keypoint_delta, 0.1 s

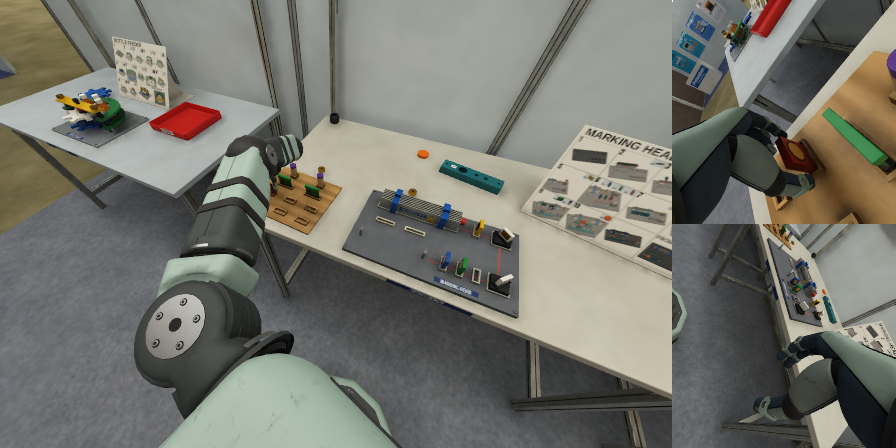R 543 470 -182, 0 100 0, -26 0 97, 51, tips 12 8 104, 20 71 105, 5 71 105, -8 34 56. L -249 609 657, 0 100 0, 89 0 -46, 35, tips 12 -7 104, 12 -72 106, 5 -37 62, -8 -34 55. Base. Head 40 52. Camera 653, 0 78 62, 100 0 0

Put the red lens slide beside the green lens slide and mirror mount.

R500500500501500496499500505t500499500i500500500m500500500r500500500 L500500500495500503505501498t500495500i500504500m500500499r500500500 B500500500
